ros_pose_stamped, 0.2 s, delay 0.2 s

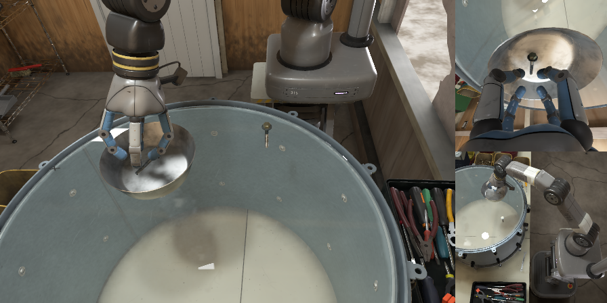R 499 -287 400, 30 -17 -94, 93 29 24, 32, tips 0 -23 123, 22 0 123, 0 22 123, -22 0 123. Camera 822 -83 751, -68 -13 -72, -11 99 -8
pose: {position: {x: 0.4989, y: -0.2870, z: 0.4005}, orientation: {x: 0.595, y: 0.785, z: 0.022, w: 0.173}}
gripper: {position: 0.0316}
thumb: {thumb_x: 0.0000, thumb_y: -0.0225, thumb_z: 0.1231}
index: {index_x: 0.0217, index_y: 0.0000, index_z: 0.1226}
middle: {middle_x: 0.0000, middle_y: 0.0224, middle_z: 0.1233}
ring: {ring_x: -0.0222, ring_y: 0.0000, ring_z: 0.1229}

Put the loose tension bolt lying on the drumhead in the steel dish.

pose: {position: {x: 0.4987, y: -0.2856, z: 0.4165}, orientation: {x: 0.595, y: 0.785, z: 0.022, w: 0.173}}
gripper: {position: 0.0320}
thumb: {thumb_x: 0.0000, thumb_y: -0.0225, thumb_z: 0.1224}
index: {index_x: 0.0216, index_y: 0.0000, index_z: 0.1223}
middle: {middle_x: 0.0000, middle_y: 0.0229, middle_z: 0.1235}
ring: {ring_x: -0.0217, ring_y: 0.0000, ring_z: 0.1222}
